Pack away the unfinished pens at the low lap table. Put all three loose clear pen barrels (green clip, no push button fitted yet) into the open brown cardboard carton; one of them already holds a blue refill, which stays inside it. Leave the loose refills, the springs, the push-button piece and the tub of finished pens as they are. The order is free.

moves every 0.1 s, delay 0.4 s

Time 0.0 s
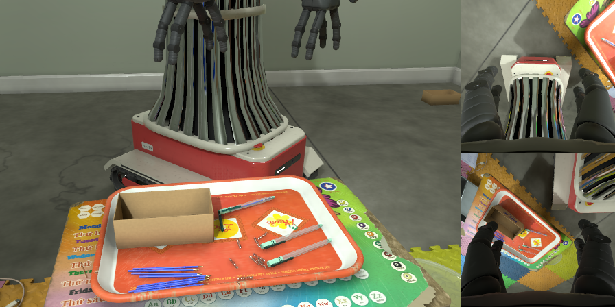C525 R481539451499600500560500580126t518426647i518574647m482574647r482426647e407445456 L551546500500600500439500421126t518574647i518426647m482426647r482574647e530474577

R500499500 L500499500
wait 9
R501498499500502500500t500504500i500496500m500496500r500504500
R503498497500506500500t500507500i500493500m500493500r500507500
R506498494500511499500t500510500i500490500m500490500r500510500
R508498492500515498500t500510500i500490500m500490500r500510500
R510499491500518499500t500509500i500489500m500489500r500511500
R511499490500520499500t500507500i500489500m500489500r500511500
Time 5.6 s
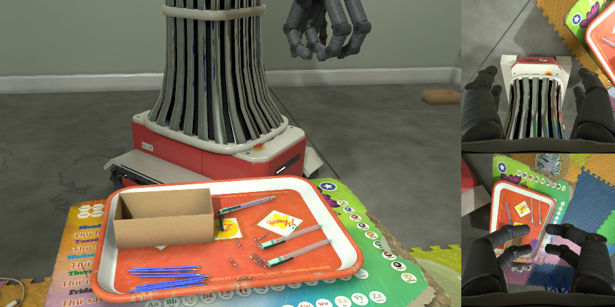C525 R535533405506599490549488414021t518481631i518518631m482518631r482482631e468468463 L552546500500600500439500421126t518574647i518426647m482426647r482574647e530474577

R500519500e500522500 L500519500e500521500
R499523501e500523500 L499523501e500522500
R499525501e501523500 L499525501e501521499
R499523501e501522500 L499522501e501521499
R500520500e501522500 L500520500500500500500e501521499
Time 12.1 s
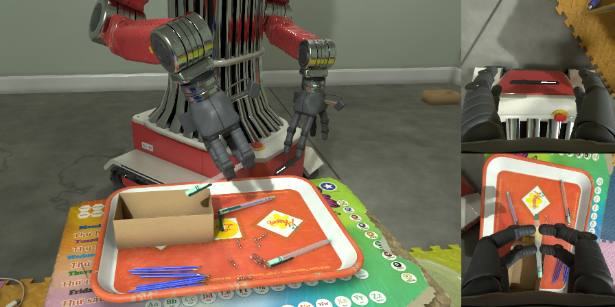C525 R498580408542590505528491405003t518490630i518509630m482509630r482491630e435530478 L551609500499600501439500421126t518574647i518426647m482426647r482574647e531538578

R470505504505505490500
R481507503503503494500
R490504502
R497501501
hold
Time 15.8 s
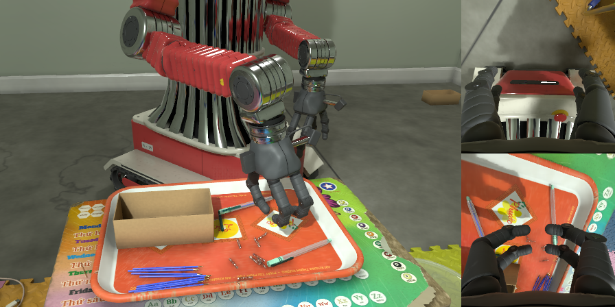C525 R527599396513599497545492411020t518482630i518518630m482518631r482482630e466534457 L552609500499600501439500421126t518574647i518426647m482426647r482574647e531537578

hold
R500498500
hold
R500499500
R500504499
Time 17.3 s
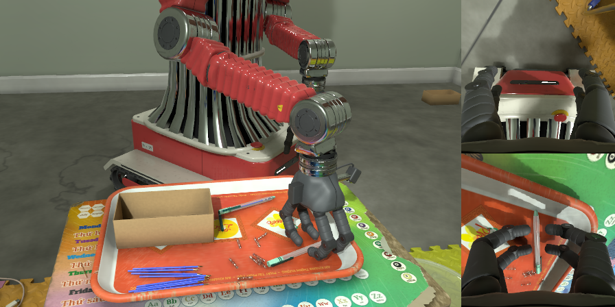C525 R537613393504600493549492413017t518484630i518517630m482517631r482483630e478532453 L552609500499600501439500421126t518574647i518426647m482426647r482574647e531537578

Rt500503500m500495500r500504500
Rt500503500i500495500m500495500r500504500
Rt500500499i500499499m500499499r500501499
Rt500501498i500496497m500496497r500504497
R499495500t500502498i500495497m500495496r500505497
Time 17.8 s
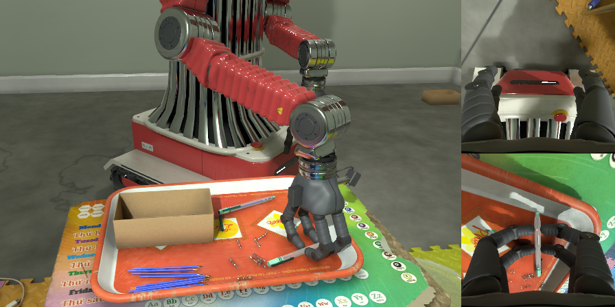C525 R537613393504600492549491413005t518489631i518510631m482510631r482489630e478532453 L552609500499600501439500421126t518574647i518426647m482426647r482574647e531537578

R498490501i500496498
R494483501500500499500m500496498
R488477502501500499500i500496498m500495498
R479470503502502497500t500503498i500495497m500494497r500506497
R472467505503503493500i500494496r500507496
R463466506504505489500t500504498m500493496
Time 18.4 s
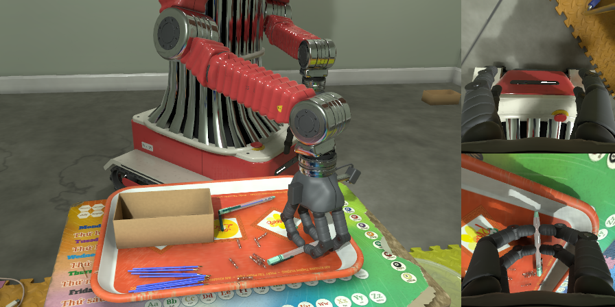C525 R536611393504600492549491413004t518489630i518509630m482509630r482489630e476533454 L552609500499600501439500421126t518574647i518426647m482426647r482574647e531537578

R455466506506507486500
R451469507507507484500i500494497
R447470508508508483500
R446474509508508483500e464495526
R445478509508508483500
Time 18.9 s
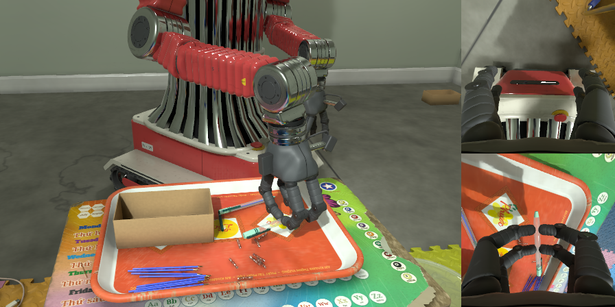C525 R522595395516599497543490410003t518489630i518509630m482508630r482489630e457533460 L552609500499600501439500421126t518574647i518426647m482426647r482574647e531537578

R446483510508508483500
R450486509507508483500
R457492508507507484500
R463497507506507486500
R473501505504505491500
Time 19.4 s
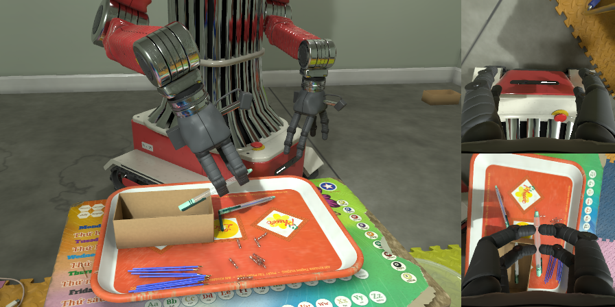C525 R495582399545589507527494404003t518490630i518508630m482508630r482490630e437530472 L552609500499600501439500421126t518574647i518426647m482426647r482574647e531537578

R480502504503503495500
R489501502501501497500
R496499501500500499500
hold
hold
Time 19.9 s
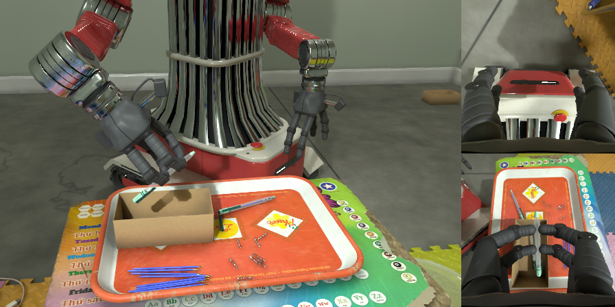C525 R476579402565575509515499401003t518490630i518508630m482508630r482490630e431528478 L552609500499600501439500421126t518574647i518426647m482426647r482574647e531537578

R499507499
R498516499
R498525499500501500500
R499528499
R499526499
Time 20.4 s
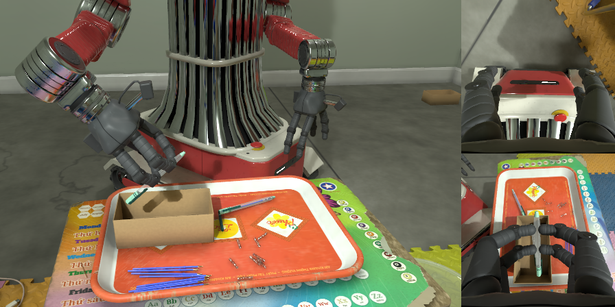C525 R474580402567574510515500401003t518490630i518508630m482508630r482490630e431528478 L552609500499600501439500421126t518574647i518426647m482426647r482574647e531537578

R499518500
R499508500
Re504502499
hold
hold
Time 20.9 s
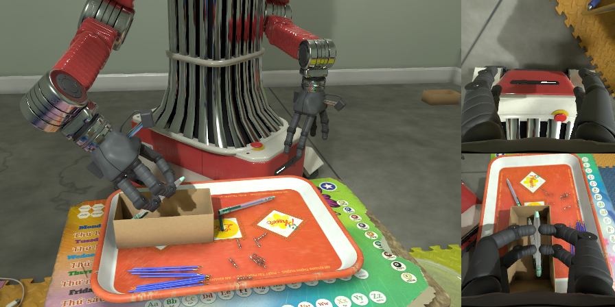C525 R473593401567574509514500401003t518490630i518508630m482508630r482490630e434529475 L552609500499600501439500421126t518574647i518426647m482426647r482574647e531537578

R499499501t500502499i500496497m500495497r500506497
Rt500501500i500498499m500498499r500502499
R500497501t500499500i500501500m500501500r500499500
R500494500500500501500
R501490500499498503500t500499500i500501500m500501500r500499500
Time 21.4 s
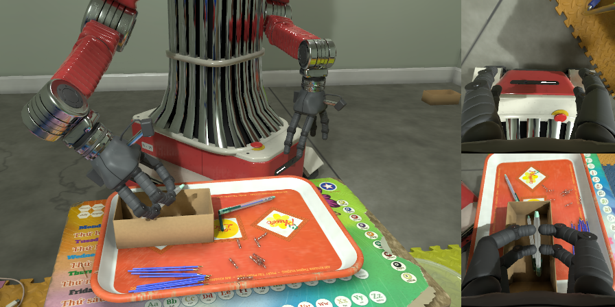C525 R473595401567574509514500401003t518490630i518508630m482508630r482490630e435529475 L552609500499600501439500421126t518574647i518426647m482426647r482574647e531537578

R504488501498496507500t500498500i500502500m500501500r500499500
R511486506497494511500t500497500i500503500m500503500r500497500
R519487512495492515500t500493500i500508500m500508500r500493500
R527492517495491517500m500508500
R533497519495491517500t500496501i500506501r500496501
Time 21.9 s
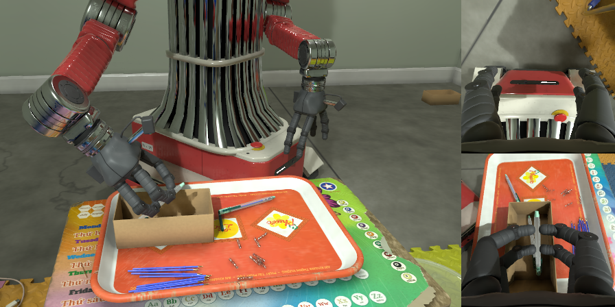C525 R473593401564576509516499401005t518489630i518509630m482509630r482489630e434529476 L552609500499600501439500421126t518574647i518426647m482426647r482574647e531537578

R536503523495491516500r500498501
R539507526494491516500e515507509
R537511525495491517500
R533514522495491517500
R527516516495491517500
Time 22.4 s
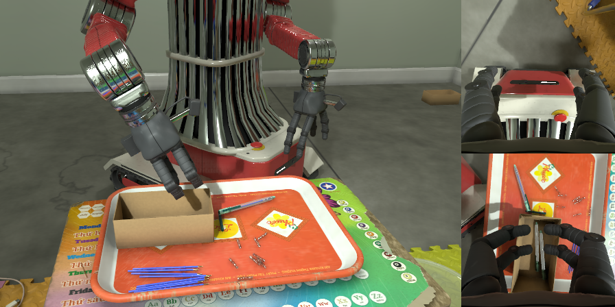C525 R485590410538592509531496405020t518482630i518517630m482517630r482482630e434529481 L552609500499600501439500421126t518574647i518426647m482426647r482574647e531537578

R521517513495491516500
R513514507496493513500
R507511503497495509500
R502505500498498504500
R500501500
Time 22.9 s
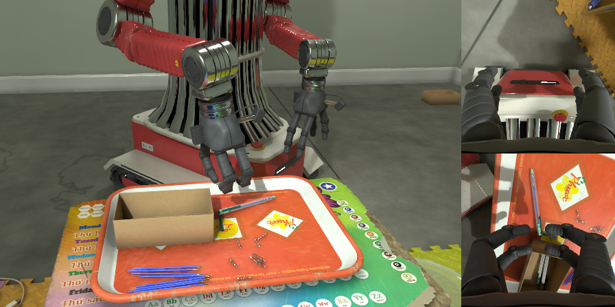C525 R501598421508600502547499412020t518481631i518518631m482518630r482482631e444533481 L552609500499600501439500421126t518574647i518426647m482426647r482574647e531537578

R500499501500500500500
hold
hold
R500504500
R500510500
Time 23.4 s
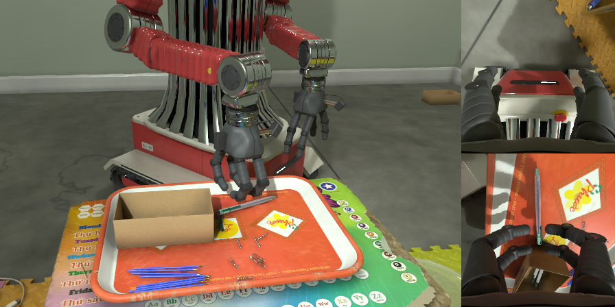C525 R504603423496600498552500415020t518481631i518518631m482518630r482482631e446534480 L552609500499600501439500421126t518574647i518426647m482426647r482574647e531537578

R500514500500499500500
R500516500
R500514500
R501511500t500503500i500498500m500499501r500502500
R501506499t500507500i500495500m500496501r500505500
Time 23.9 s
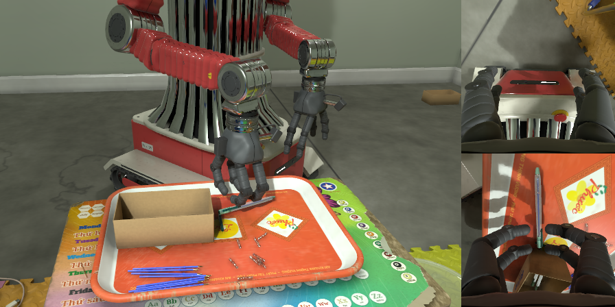C525 R504607423496600498553501415020t518481631i518518631m482518630r482482631e447535480 L552609500499600501439500421126t518574647i518426647m482426647r482574647e531537578

R500503499t500506500m500495500
R500501499t500504500i500495500m500495500r500505500
Rt500503500i500495500m500494500r500505500
Ri500495500m500495500r500505500
Rt500503500i500495500m500495500r500505500
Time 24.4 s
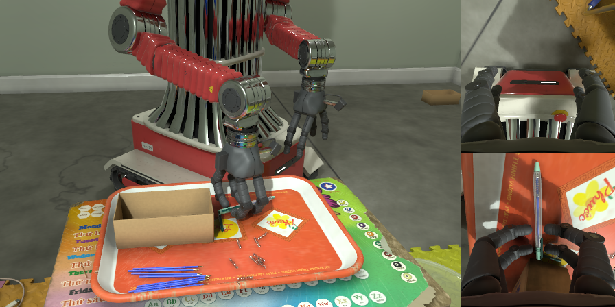C525 R504613422496600498553500415012t518487631i518514631m482515631r482485631e449535479 L552609500499600501439500421126t518574647i518426647m482426647r482574647e531537578

Rt500500498i500498498m500498498r500502498
Rt500502497i500495496m500495496r500505496
Rt500504496i500492494m500491494r500508494
R500497501i500493496m500492495
R499494500
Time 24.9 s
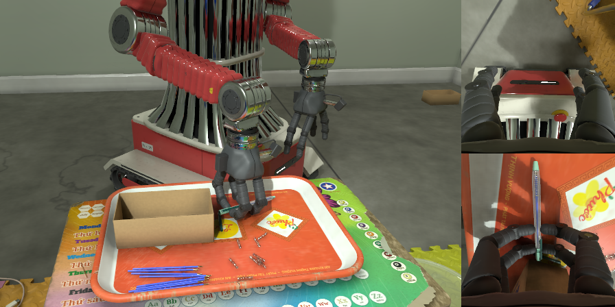C525 R504613422496600498553500415006t518489631i518511632m482511632r482489632e449535479 L552609500499600501439500421126t518574647i518426647m482426647r482574647e531537578

R499489500
R499480499500501501500
R499472498499502502500
R498462498498504507500
R495455498497506511500
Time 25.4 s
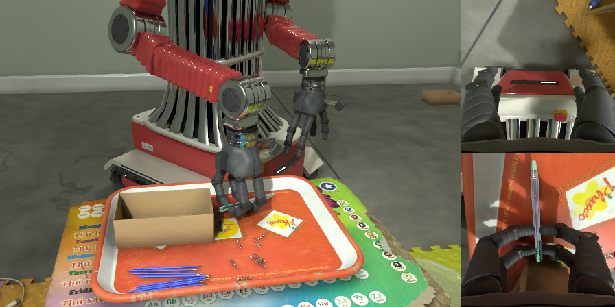C525 R504611422496600498553500415004t518489630i518509629m482510630r482489630e448535479 L552609500499600501439500421126t518574647i518426647m482426647r482574647e531537578

R490450496495508515500
R484452495495509516500
R484465495497508512500
R487481494498505508500
R490491494499503505500
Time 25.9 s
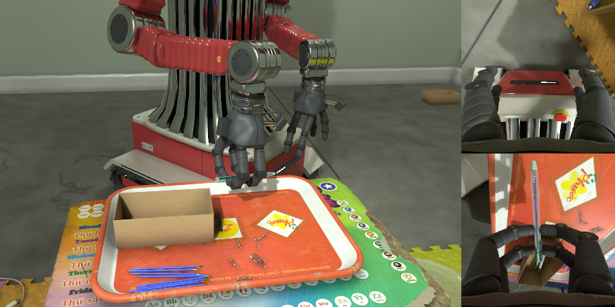C525 R501592421482598493545503411004t518489630i518509629m482510630r482490630e449535477 L552609500499600501439500421126t518574647i518426647m482426647r482574647e531537578

R490492495499503505500
R489491495499503505500
R492490492497502504500e515505510
R492490492497502504500e542513533
R479494492498505508500e541511532
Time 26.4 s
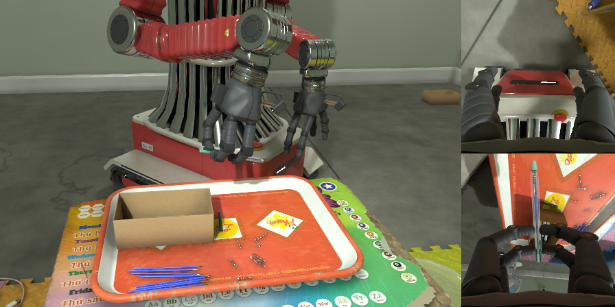C525 R494581418467594491536504407004t518489630i518509629m482510630r482490630e449535473 L552609500499600501439500421126t518574647i518426647m482426647r482574647e531537578

R462500487497508514500
R457503482495509517500e502500495
R462504483495510517500e510501497
R471503486495509515500e517502500
R481502490496506511500e517502500
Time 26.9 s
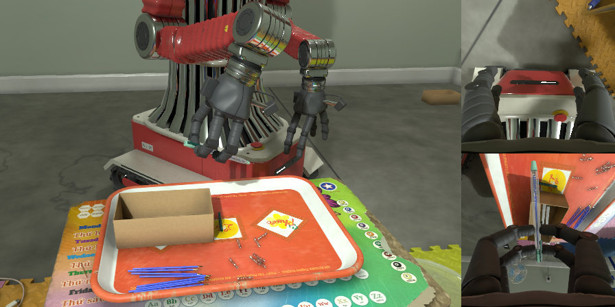C525 R483578412454588490528504404004t518489630i518509629m482510630r482490629e461538482 L552609500499600501439500421126t518574647i518426647m482426647r482574647e531537578

R488500494497504507500
hold
hold
hold
hold
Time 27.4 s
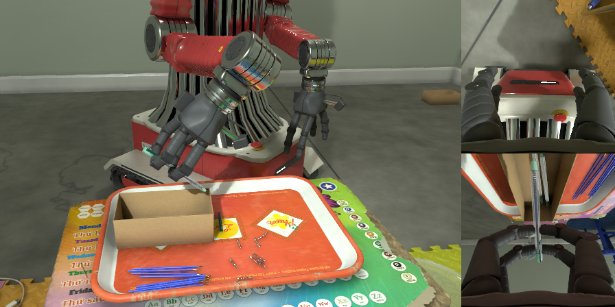C525 R469580405434575492514501401004t518489630i518509629m482510630r482490629e467538481 L552609500499600501439500421126t518574647i518426647m482426647r482574647e531537578

hold
R500499501
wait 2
R500500500e505500502
R501507500e511501505
R501516500e515501507
R501523500
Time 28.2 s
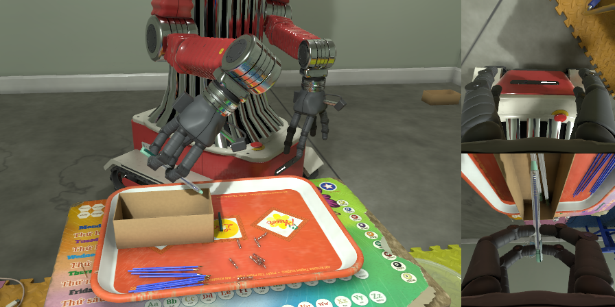C525 R469580405434574491513500401004t518489630i518509629m482510630r482490629e467538481 L552609500499600501439500421126t518574647i518426647m482426647r482574647e531537578

R501526500
R500523501
R500517501
R500508500
R500502500
